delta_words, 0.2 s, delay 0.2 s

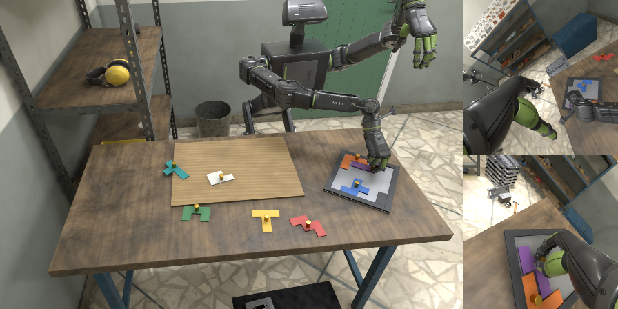R 524 807 888, -2 100 2, 32 3 -95, 2, tips 16 38 124, 23 51 123, 6 59 125, -10 43 56, -22 42 51. L 548 423 976, -1 100 0, -22 0 98, 96, tips 15 12 123, 21 -106 124, 4 -106 125, -13 -107 122, -28 -104 102. Base. Camera 1687, 0 64 76, 100 1 0

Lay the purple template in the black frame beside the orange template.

R left 1 down 3 away 5 tipaway 0 close 2t499511496m499488494r500500500l501500500 L right 0 tipaway 0 B500500500
